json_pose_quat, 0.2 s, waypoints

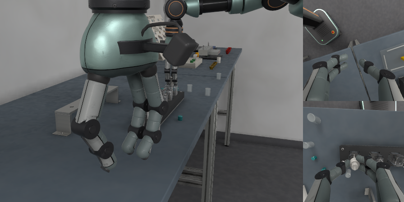R 353 -418 927, 0 0 -100, 18 98 0, 13, tips 0 -15 144, 12 14 146, -12 16 146. L 421 333 1013, 0 0 -100, 60 80 0, 26, tips 0 22 146, 12 -21 146, -12 -21 147. Base. Camera 374 656 1164, 5 -96 -28, -100 -5 0
{"right": {"position": [0.353, -0.418, 0.927], "rotation": [0.000, -0.091, -0.996, 0.002], "gripper": 0.013, "thumb": [0.000, -0.015, 0.144], "index": [0.012, 0.014, 0.146], "middle": [-0.012, 0.016, 0.146]}, "left": {"position": [0.421, 0.333, 1.013], "rotation": [0.000, 0.317, 0.948, -0.001], "gripper": 0.026, "thumb": [0.000, 0.022, 0.146], "index": [0.012, -0.021, 0.146], "middle": [-0.012, -0.021, 0.147]}, "base": [0.000, 0.000, 0.000]}

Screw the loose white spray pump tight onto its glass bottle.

{"right": {"position": [0.352, -0.418, 0.927], "rotation": [0.001, -0.336, -0.942, 0.002], "gripper": 0.000, "thumb": [0.000, -0.001, 0.138], "index": [0.012, 0.004, 0.142], "middle": [-0.012, 0.003, 0.142]}, "left": {"thumb": [0.000, 0.022, 0.145]}}
